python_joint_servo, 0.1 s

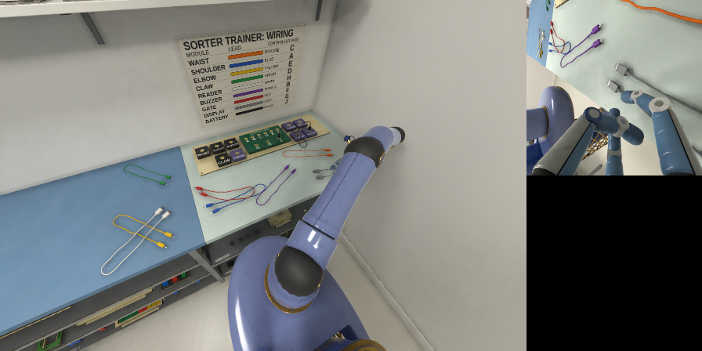R joints 61 61 -18 54 -138 -106 -148, 349 -407 54, 25 68 -69, -24 -64 -73, 29, tips 0 28 102, 17 10 146, -16 10 146. Torso joints 454. Base. Camera 9 117 653, 57 -28 -77, -44 -90 0
arm.servo_j([1.064, 1.073, -0.308, 0.946, -2.409, -1.853, -2.583])
arm.gripper.move(0.029)
arm.move_thumb(0.000, 0.028, 0.102)
arm.move_index(0.017, 0.010, 0.146)
arm.move_middle(-0.016, 0.010, 0.146)
torso.move(0.454)
base.move(0.000, 0.000, 0.000)

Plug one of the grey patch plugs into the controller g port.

arm.servo_j([1.041, 1.049, -0.309, 1.016, -2.410, -1.812, -2.599])
arm.gripper.move(0.028)
arm.move_middle(-0.017, 0.009, 0.146)
